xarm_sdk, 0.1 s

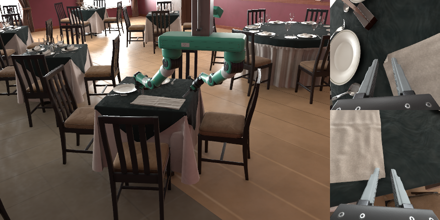R 425 233 781, 11 65 -75, 99 -17 0, 28. L 406 624 783, 57 21 -79, -22 -89 -39, 32. Base. Camera -1861 -416 1757, 85 31 -42, 33 -94 -4
right.set_servo_cartesian([424.8, 232.7, 781.3, 180.0, -41.6, 80.2])
right.set_gripper_position(293)
left.set_servo_cartesian([405.9, 623.9, 783.4, -153.6, -27.8, -26.8])
left.set_gripper_position(342)
base.move(0.0, 0.0, 0.0)

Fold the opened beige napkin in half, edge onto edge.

right.set_servo_cartesian([427.8, 233.6, 774.3, 180.0, -41.3, 75.9])
left.set_servo_cartesian([410.2, 626.5, 778.9, -156.1, -29.9, -21.9])
